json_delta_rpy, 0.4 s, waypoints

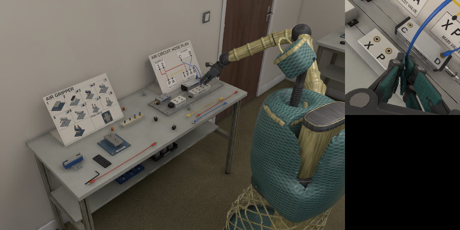R 864 -95 917, 43 40 -81, 69 -73 0, 5. Base. Camera -735 1149 2029, 70 -43 -57, -52 -85 0

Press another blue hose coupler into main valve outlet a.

{"arm": {"position": {"x": -0.5, "y": -0.1, "z": -12.0}, "rotation": {"roll": 0.0, "pitch": -0.1, "yaw": 0.0}, "grip": 0.00}}
